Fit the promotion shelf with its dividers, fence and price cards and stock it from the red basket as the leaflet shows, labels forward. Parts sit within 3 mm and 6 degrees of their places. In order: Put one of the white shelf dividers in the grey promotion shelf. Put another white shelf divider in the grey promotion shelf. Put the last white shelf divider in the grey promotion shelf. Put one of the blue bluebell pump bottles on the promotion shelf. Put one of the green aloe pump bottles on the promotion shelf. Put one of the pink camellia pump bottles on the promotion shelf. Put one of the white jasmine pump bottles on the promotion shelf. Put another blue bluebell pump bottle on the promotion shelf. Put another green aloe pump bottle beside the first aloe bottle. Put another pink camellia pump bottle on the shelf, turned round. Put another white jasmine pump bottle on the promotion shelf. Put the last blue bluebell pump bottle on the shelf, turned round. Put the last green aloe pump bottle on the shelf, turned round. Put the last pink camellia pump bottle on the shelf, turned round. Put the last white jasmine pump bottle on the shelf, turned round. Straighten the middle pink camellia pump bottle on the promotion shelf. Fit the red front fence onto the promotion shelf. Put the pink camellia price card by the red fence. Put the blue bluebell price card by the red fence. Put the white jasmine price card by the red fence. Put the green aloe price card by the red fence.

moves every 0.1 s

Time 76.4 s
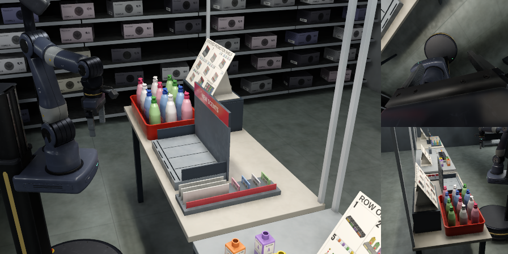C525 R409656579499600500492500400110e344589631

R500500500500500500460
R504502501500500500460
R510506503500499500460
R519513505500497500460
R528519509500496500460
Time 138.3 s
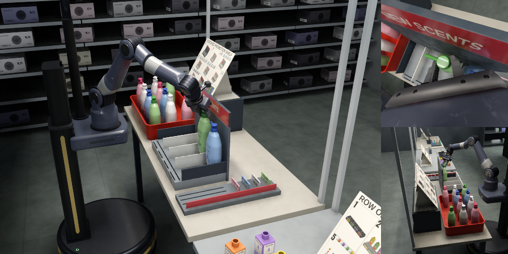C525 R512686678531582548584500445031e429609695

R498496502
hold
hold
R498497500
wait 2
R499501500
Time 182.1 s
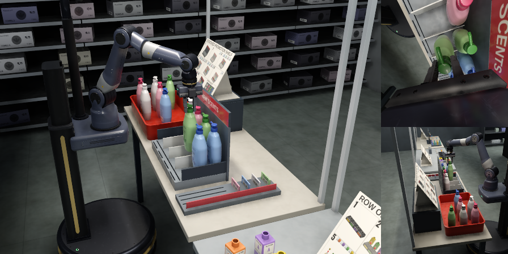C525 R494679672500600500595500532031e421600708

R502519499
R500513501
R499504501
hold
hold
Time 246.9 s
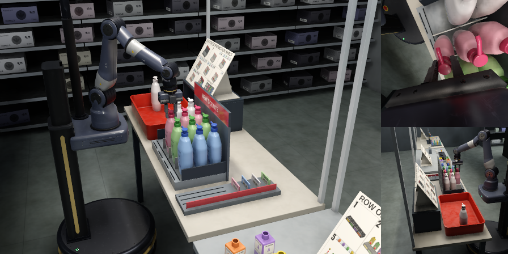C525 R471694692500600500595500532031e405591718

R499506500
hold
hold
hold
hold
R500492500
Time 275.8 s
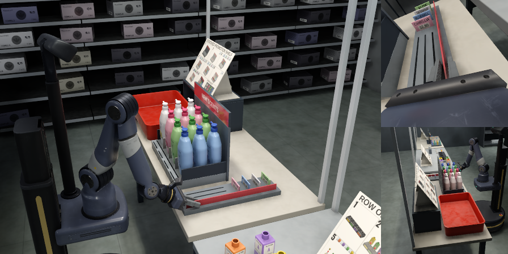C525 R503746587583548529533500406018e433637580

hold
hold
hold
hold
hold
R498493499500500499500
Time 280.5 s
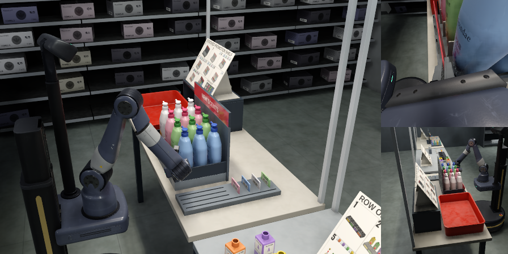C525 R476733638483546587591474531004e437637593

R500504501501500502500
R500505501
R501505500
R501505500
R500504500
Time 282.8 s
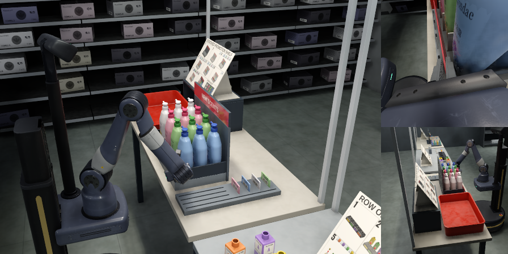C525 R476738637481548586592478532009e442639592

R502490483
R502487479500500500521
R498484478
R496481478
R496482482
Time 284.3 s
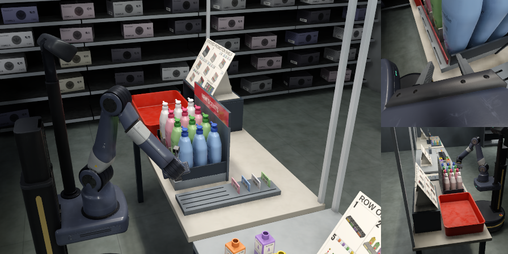C525 R481729620504558582597479510063e426633589

R522504488487528501538
R523504488487529504500
R525504488487530506500
R526504488488530507500
R528504489489530509500
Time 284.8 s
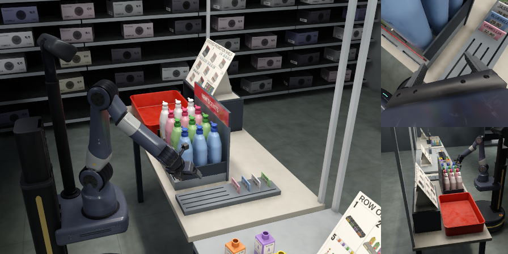C525 R493731615534575557592484465096e414629594

R531504491491529510500
R534503493493529511500
R540503496495529511500
R545503499496528511500
R549503503498526511500
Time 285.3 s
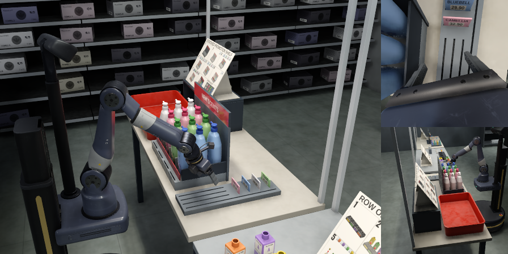C525 R517733612538590522560494420096e423631598

R551502506500522509500
R548502507501518507500
R542502506501515506500
R531501505501511505500
R520500503500507503500
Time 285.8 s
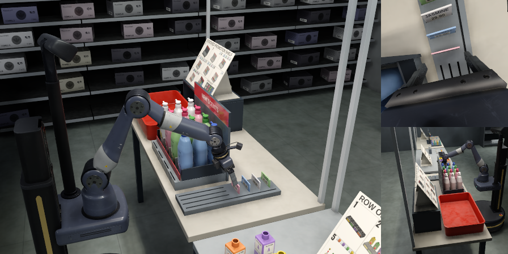C525 R538734616532594513537500407096e444641602

R511499501500504501500
hold
R499499500
hold
hold
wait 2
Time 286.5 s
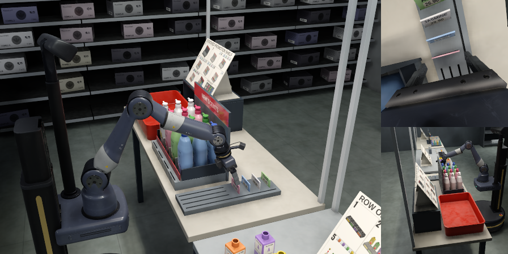C525 R541734616531594512533501406096e447642602

hold
R499499499
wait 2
R502505500
R505512500500501500500
R507518500
R508521501500501499500
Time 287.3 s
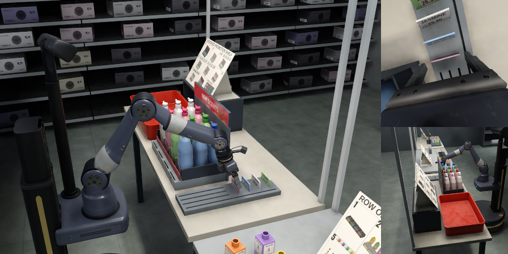C525 R543740616532594511532501405096e450645603

R507520502
R505515502
R502508500
hold
hold
R499499500500500500471
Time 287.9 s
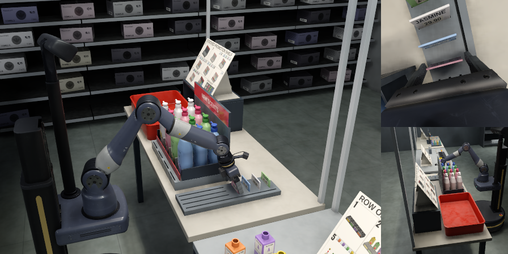C525 R545746617532594511532500405096e454648603

hold
hold
hold
hold
hold
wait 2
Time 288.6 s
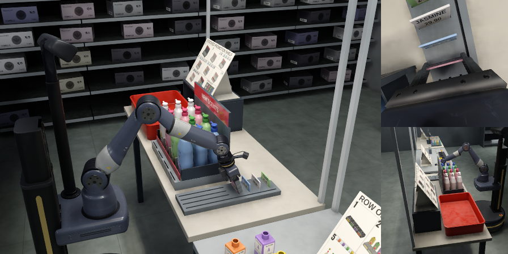C525 R545746617532594511532500405079e454648603

R500492499
R499484499
R497483498
R493486497
R483486495
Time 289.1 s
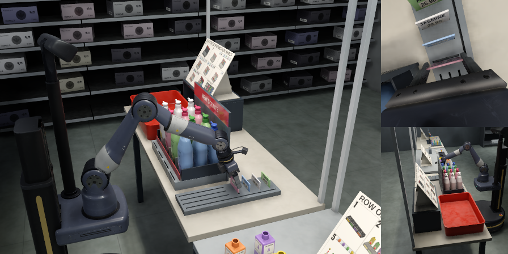C525 R544740616532594511532500405079e451645603

R471485492
R458487489
R450491487
R446495486
R445497486
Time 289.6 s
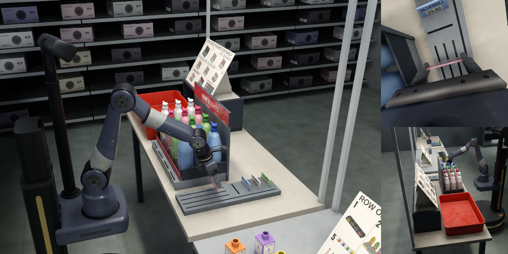C525 R519734609533594511532500405079e432634600

R445498487
R445499487500501501500
R446499489
R446498492
R447498502
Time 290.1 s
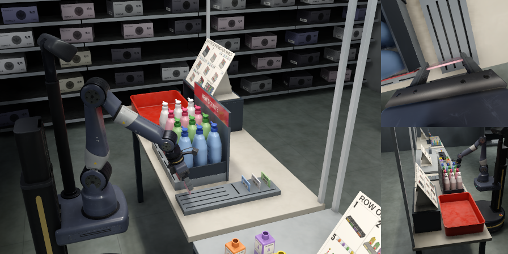C525 R489734604533594511531501405079e406628598

R449499513
R458499529
R470498542
R479498550
R483499553
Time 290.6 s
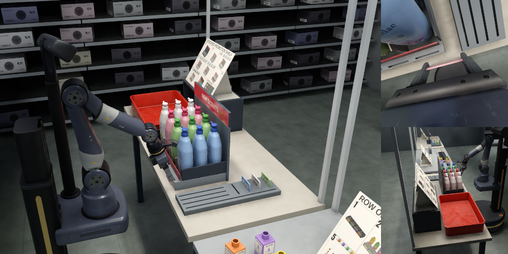C525 R470733623532594510531500405079e387628596

R484499555
R485498555
R485499555501499501500
R484499555
R484499555
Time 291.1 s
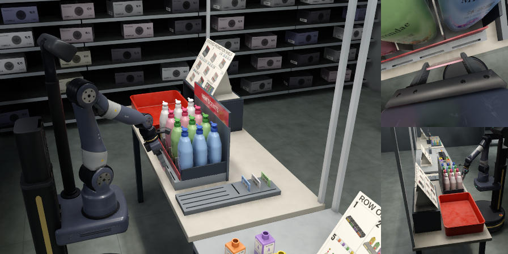C525 R462733649532594510531500405079e394627596

R486499554
R489499554500500500500
R492499551499500500500
R497499548498499500500
R501500544497499499500
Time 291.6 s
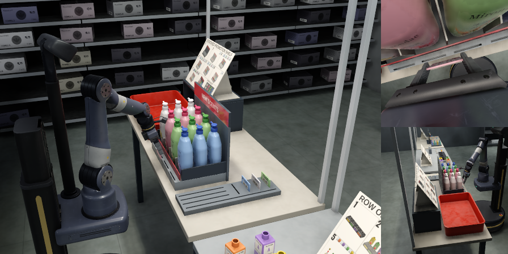C525 R456732679533594508532497405079e404628611

R503500533497500499500
R503500520498500499500
R502499509
hold
R500499500
hold
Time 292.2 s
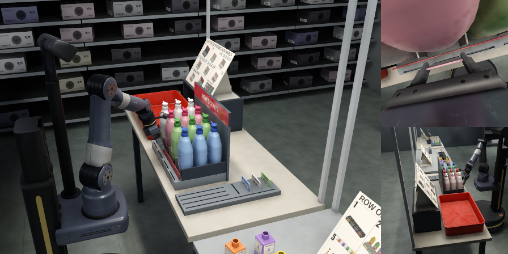C525 R457732687534594505532494405079e407631620

hold
hold
hold
R501500498
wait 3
R500500499500500498500
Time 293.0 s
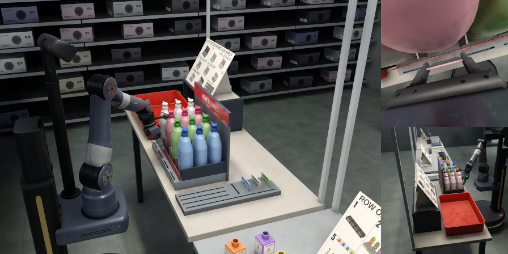C525 R457732687535594505532493405079e407631620

R499502498501500495500
R498503498502500494500
R498503497502500493500
R499503498502500493500
R499503498501500495500
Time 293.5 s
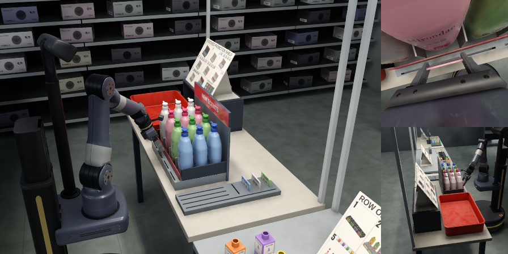C525 R457734686545589508531493405079e406630620

R499504498
R499504499
R498503500
R497503501
R498503502500500501500
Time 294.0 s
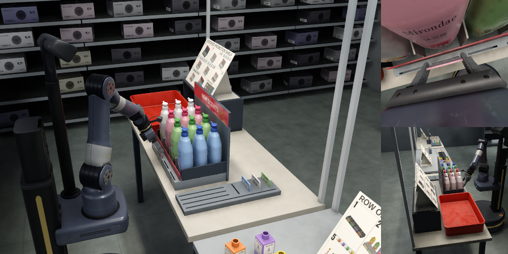C525 R456736686547588508530492405079e406631621

R500502501501500503500
R501504500502500505500
R502505499502500506500
R502505498503500507500
R502504498502501506500
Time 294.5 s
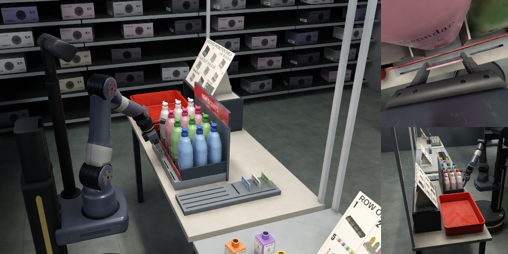C525 R457738686538592511531499405079e407631621

R502503498500501505500
R502504499499500504500
R501504499500500502500
R501503499
hold
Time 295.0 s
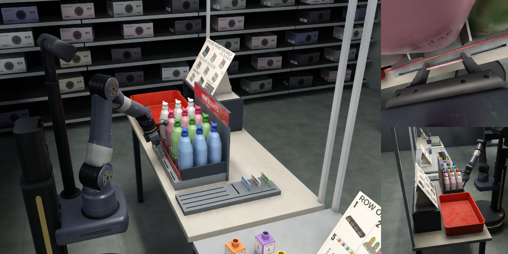C525 R457740686533594511531500405079e409631622

hold
R500500499500500500500
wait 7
R500500499500500500514
hold
hold
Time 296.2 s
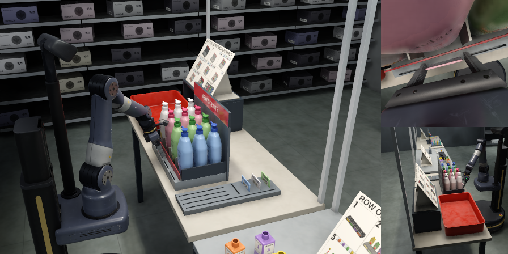C525 R457740686533594511531500405093e409631622

hold
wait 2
R498492498
R495485497
R493479492
R493478485
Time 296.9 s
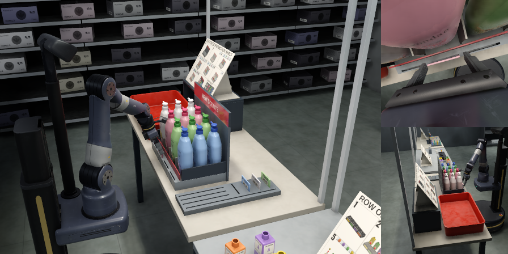C525 R455734685533594511531500405093e406630617

R498485471
R504495458
R509500450
R513501447
R516501447
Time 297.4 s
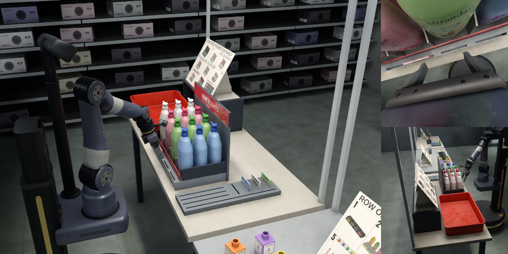C525 R458731663533594511531500405093e399627601

R516502447499501499500
R516502447
R517501446
R517501447
R517502446
